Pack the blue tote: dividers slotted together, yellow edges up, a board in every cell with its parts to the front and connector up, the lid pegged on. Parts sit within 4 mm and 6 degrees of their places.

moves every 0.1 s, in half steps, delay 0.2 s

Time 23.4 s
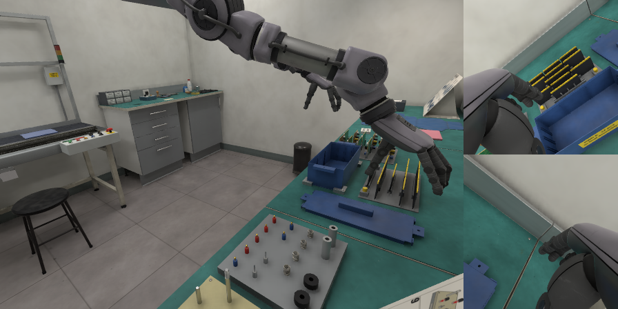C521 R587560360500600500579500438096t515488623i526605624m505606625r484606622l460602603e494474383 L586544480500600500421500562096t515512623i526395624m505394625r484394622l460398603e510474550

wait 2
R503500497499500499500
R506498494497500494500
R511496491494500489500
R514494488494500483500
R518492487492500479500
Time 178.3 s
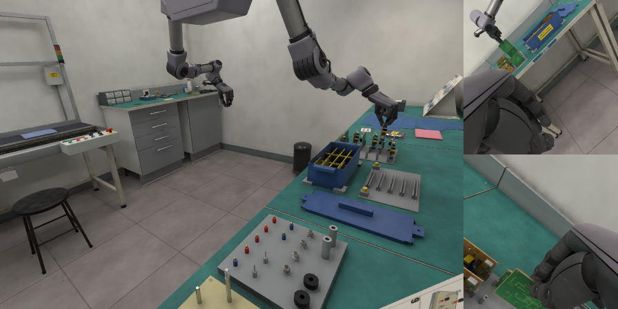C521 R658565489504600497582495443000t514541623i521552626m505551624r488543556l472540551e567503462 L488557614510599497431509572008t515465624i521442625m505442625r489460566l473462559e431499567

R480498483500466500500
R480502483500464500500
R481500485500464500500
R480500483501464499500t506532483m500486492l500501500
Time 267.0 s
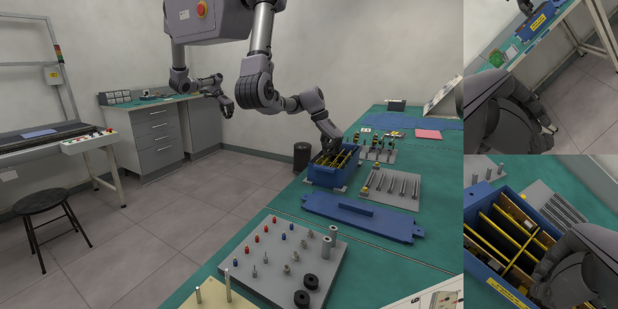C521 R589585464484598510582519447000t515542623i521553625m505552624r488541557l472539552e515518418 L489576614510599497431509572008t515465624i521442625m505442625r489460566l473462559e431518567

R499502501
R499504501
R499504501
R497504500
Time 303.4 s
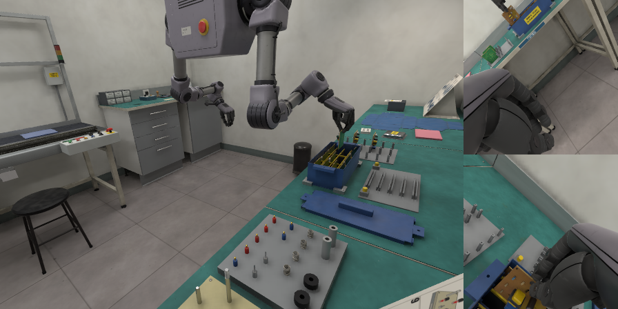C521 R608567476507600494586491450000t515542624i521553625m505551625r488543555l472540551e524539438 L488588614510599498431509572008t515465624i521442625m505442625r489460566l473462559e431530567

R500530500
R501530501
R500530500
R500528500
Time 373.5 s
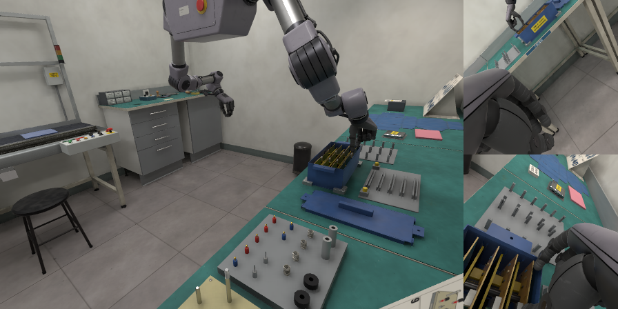C521 R620583467500600500577500564028t515516625i523576626m505544574r489540566l473538560e548502398 L489573614510599497431509572008t515465624i521442625m505442625r489460566l473462559e431515567

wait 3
Rt500502499
R497504500
hold
R497500500
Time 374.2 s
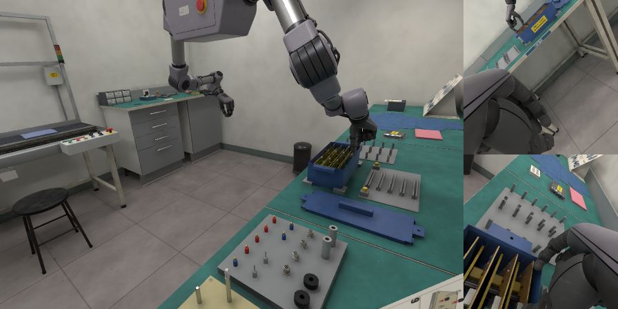C521 R620583467501600500576500565028t515516625i523576626m505544574r489540566l473538560e549502398 L489573614510599497431509572008t515465624i521442625m505442625r489460566l473462559e431515567

hold
R500498500
R500496500t500499500
R499490499
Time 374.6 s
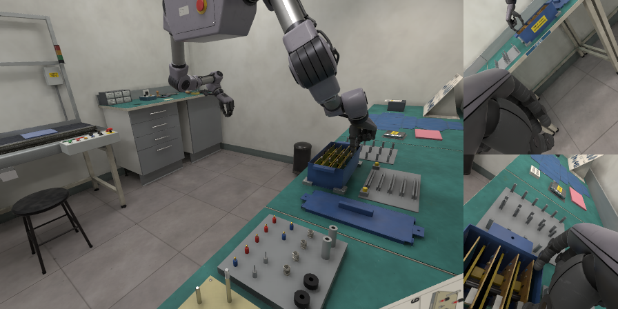C521 R620583467501600500576499565027t515518624i523576626m505544574r489540566l473538560e548502398 L488573614510599497431509572008t515465624i521442625m505442625r489460566l473462559e431515567

R494484497
R494480494
R494480494
R494482494
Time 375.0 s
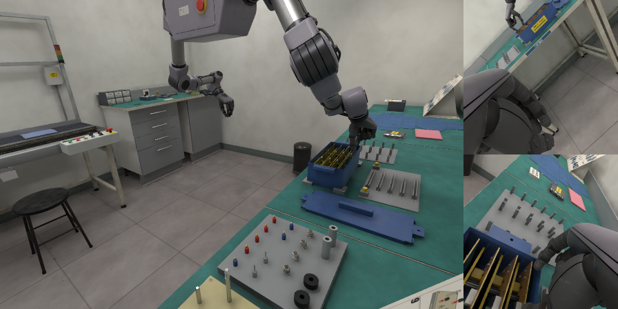C521 R619581467501600500576499565028t515517624i523576626m505544574r489540566l473538560e549500397 L488573614510599497431509572008t515465624i521442625m505442625r489460566l473462559e431515567

R493484496
R494488497
R497494497
R499498499
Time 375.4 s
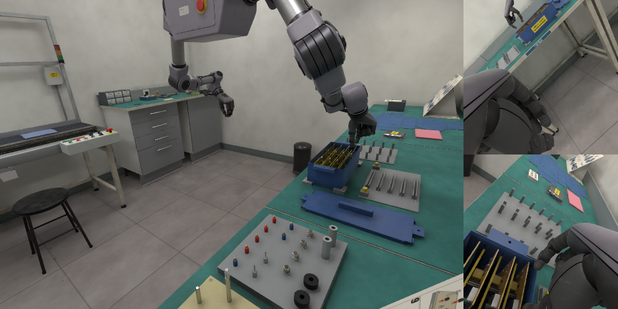C521 R618577466501600500576499565028t515517624i523576626m505544574r489540566l473538560e550496393 L488573614510599497431509572008t515465624i521442625m505442625r489460566l473462559e431515567

hold
hold
hold
R501500501
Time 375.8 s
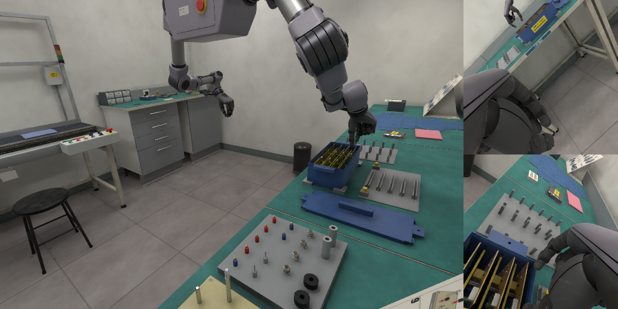C521 R617576465501600500576499565028t515517624i523576626m505544574r489540566l473538560e551495392 L488573614510599498431509572008t515465624i521442625m505442625r489460566l473462559e431515567

R503500503 B500501499
R503500506500498500500 B500501497
R504500510 B500502494
R506500511500496500500 B500503492
R509500514500496500500 B500504490
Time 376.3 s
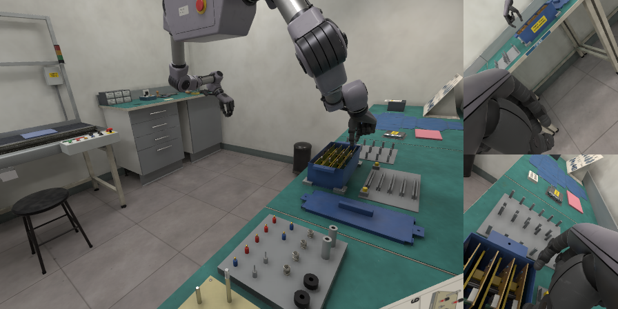C521 R618576466501600500576499565028t515517624i523576626m505544574r489540566l473538560e551495392 L489573615510599497432509572008t515465624i521442625m505442625r489460566l473462559e431515567

R509500517500496500500 B500504489
R512500520500494500500 B500505487
R513500521500494500500 B499505485
R513500524500494500500 B499506483
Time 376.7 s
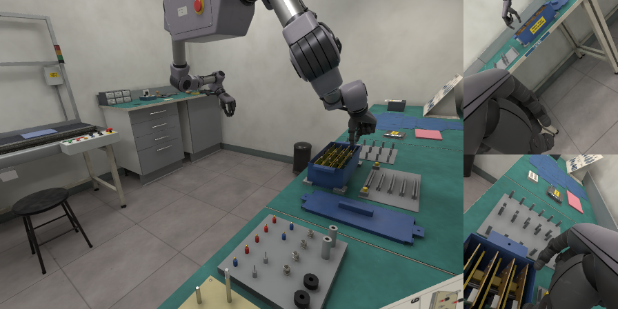C521 R618576466501600500576499565028t515517624i523576626m505544574r489540566l473538560e548498394 L491573615510599497434509574008t515465624i521442625m505442625r489460566l473462559e432515569

R515500525500494500500 B500507482
R516500527500492500500 B500507481
R518500534500492500500 B500507480
R519500532500490500500 B499508478
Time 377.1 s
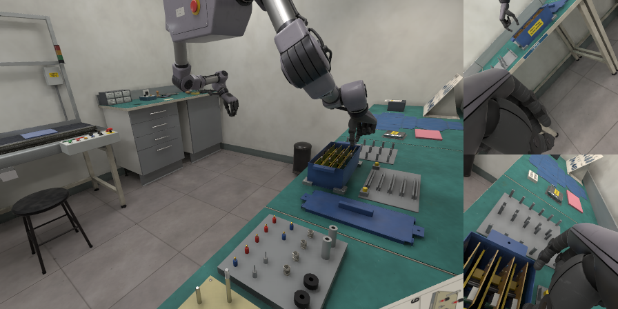C521 R618576466501600500576499564028t515517624i523576626m505544574r489540566l473538560e543501396 L496573616510599497438509578008t515465624i521442625m505442625r489460566l473462559e434515573

R519500532500490500500 B500509477
R519500535500490500500 B500509476
R521500536500490500500 B500509476
R521498536500490500500 B499509475
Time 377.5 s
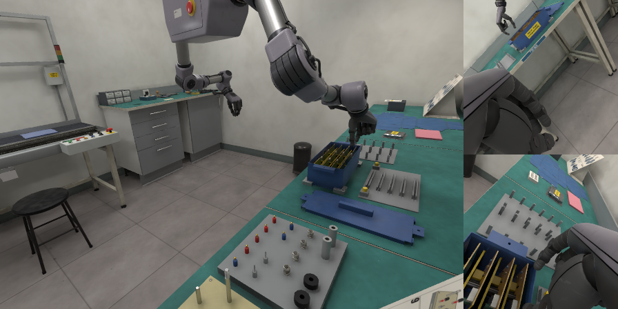C521 R618576466501600500576499565028t515517624i523576626m505544574r489540566l473538560e538506401 L501573617509599496443509581008t515465624i521442625m505442625r489460566l473462559e437515578

R519500535500490500500 B499509475
R521500536500490500500 B500509475
R522500538500490500500 B500510474
R521500539500490500500 B500510474
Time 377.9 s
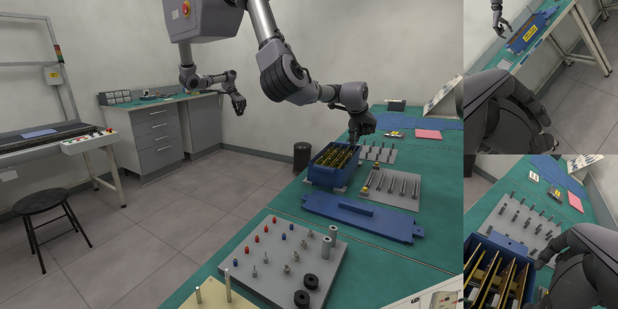C521 R618576466501600501576499565028t515517624i523576626m505544574r489540566l473538560e532511407 L508573618509599495449509585008t515465624i521442625m505442625r489460566l473462559e441515583

R519500538500490500500 B499509474
R519500535500490500500 B499509476
R521498534500490500500 B500509476
R519500535500492500500 B500509476
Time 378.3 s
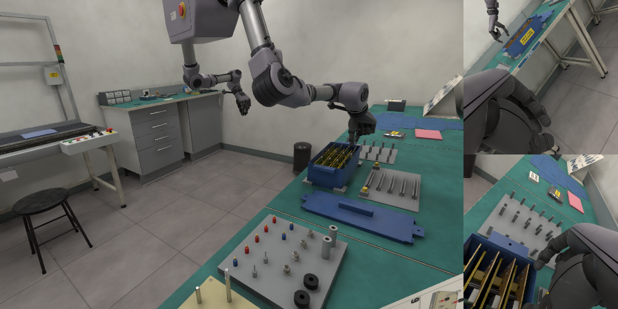C521 R618576466501600501576499565028t515517624i523576626m505544574r489540566l473538560e528515414 L515573619509599495455509589008t515465624i521442625m505442625r489460566l473462559e446515589

R521500534500492500500 B500508477
R519500532499492499500 B500508478
R516500529499492499500 B500508479
R516500529500492500500 B499507480
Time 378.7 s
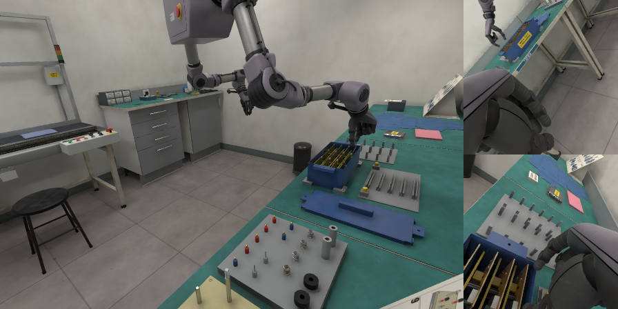C521 R618576466500600501576499565028t515517624i523576626m505544574r489540566l473538560e525517421 L521573618508599494461509592008t515465624i521442625m505442625r489460566l473462559e450515593

R515498525500492500500 B499507482
R515498522500492500500 B500506484
R512500522500494500500 B500506485
R513500521500496500500 B500505486
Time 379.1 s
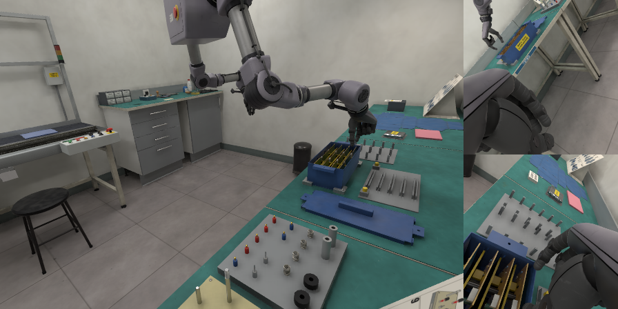C521 R618576466501600500576499565028t515517624i523576626m505544574r489540566l473538560e523519427 L526573618508599494466509594008t515465624i521442625m505442625r489460566l473462559e454515597

R509500514500496500500 B500504488
R506500514500496500500 B500503490
R507500513500496500500 B500503492
R506500508 B500502494
